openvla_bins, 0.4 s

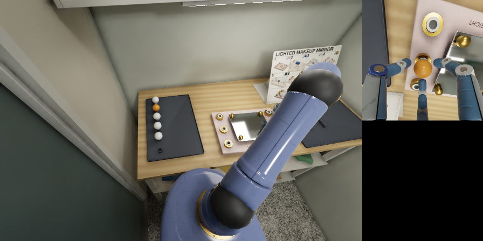R 508 -3 789, 0 61 80, -98 -15 12, 50, tips 0 -34 147, 28 16 147, -29 16 147. Base. Camera 706, 0 -60 -80

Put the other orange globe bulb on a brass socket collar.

98 105 106 128 132 133 91 128 128 128 128 128 128 128 128 128 128 128 128
